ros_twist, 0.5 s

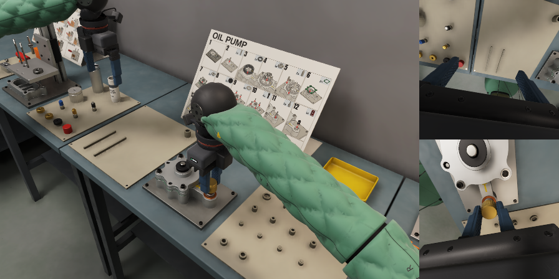R 665 -56 857, 0 0 -100, 100 0 0, 28. L 699 361 982, -1 0 -100, 0 -100 0, 110. Base. Camera 251 -380 1388, 62 50 -61, 64 -77 3

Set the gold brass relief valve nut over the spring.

right_twist: {linear: {x: 0.000, y: -0.001, z: -0.015}, angular: {x: 0.00, y: 0.00, z: 0.00}}
right_gripper: {position: 0.024}
left_twist: {linear: {x: 0.000, y: 0.000, z: 0.000}, angular: {x: 0.00, y: 0.00, z: 0.00}}
left_gripper: {position: 0.110}
cmd_vel: {linear: {x: 0.000, y: 0.000}, angular: {z: 0.000}}
